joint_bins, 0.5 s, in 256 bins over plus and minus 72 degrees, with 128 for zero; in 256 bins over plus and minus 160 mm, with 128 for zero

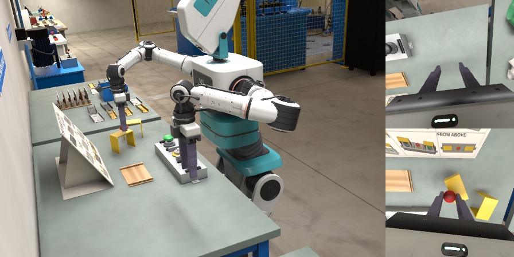R joints 116 51 -113 106 105 -84 57, 448 -251 971, 1 0 -100, -11 -99 0, 38. L joints 117 80 -99 116 102 -103 -141, 361 380 1018, 0 0 -100, -2 100 0, 59. Torso joints 349. Base. Camera 715 1454 1606, -31 -88 -37, -93 36 -8

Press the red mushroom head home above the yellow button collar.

130 109 135 150 133 135 163 56 128 128 128 128 128 128 128 117 128 128 128 128
